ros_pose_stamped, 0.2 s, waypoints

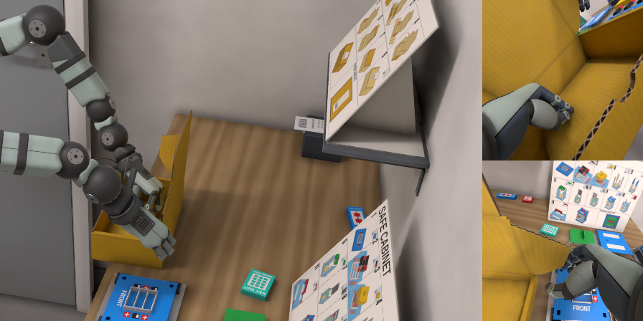R 686 -109 907, -2 56 -83, 89 -37 -27, 40, tips 12 13 104, 18 66 105, 3 65 106, -11 66 102. L 618 98 795, 9 -23 -97, -96 25 -15, 0, tips 11 -38 101, 20 -39 105, 3 -39 103, -10 -39 100. Base. Camera 906 -1167 1812, -5 84 -54, 99 13 10
right_pose: {position: {x: 0.6862, y: -0.1089, z: 0.9072}, orientation: {x: -0.815, y: -0.499, z: -0.146, w: 0.256}}
right_gripper: {position: 0.0399}
right_thumb: {thumb_x: 0.0125, thumb_y: 0.0130, thumb_z: 0.1045}
right_index: {index_x: 0.0177, index_y: 0.0656, index_z: 0.1051}
right_middle: {middle_x: 0.0035, middle_y: 0.0652, middle_z: 0.1057}
right_ring: {ring_x: -0.0108, ring_y: 0.0663, ring_z: 0.1023}
left_pose: {position: {x: 0.6183, y: 0.0983, z: 0.7948}, orientation: {x: 0.599, y: -0.791, z: 0.119, w: 0.034}}
left_gripper: {position: 0.0000}
left_thumb: {thumb_x: 0.0115, thumb_y: -0.0380, thumb_z: 0.1011}
left_index: {index_x: 0.0195, index_y: -0.0393, index_z: 0.1046}
left_middle: {middle_x: 0.0030, middle_y: -0.0390, middle_z: 0.1029}
left_ring: {ring_x: -0.0098, ring_y: -0.0392, ring_z: 0.1003}
base: {forward: 0.0000, left: 0.0000, turn_left: 0.000}

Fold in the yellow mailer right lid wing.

right_pose: {position: {x: 0.6845, y: -0.0892, z: 0.9064}, orientation: {x: -0.815, y: -0.500, z: -0.147, w: 0.253}}
right_thumb: {thumb_x: 0.0124, thumb_y: 0.0130, thumb_z: 0.1045}
right_index: {index_x: 0.0177, index_y: 0.0657, index_z: 0.1051}
right_middle: {middle_x: 0.0038, middle_y: 0.0651, middle_z: 0.1058}
right_ring: {ring_x: -0.0107, ring_y: 0.0665, ring_z: 0.1023}
left_pose: {position: {x: 0.6145, y: 0.0996, z: 0.7842}, orientation: {x: 0.600, y: -0.791, z: 0.115, w: 0.042}}
left_gripper: {position: 0.0004}
left_thumb: {thumb_x: 0.0095, thumb_y: -0.0351, thumb_z: 0.1011}
left_index: {index_x: 0.0201, index_y: -0.0419, index_z: 0.1054}
left_middle: {middle_x: 0.0021, middle_y: -0.0418, middle_z: 0.1058}
left_ring: {ring_x: -0.0103, ring_y: -0.0424, ring_z: 0.1024}
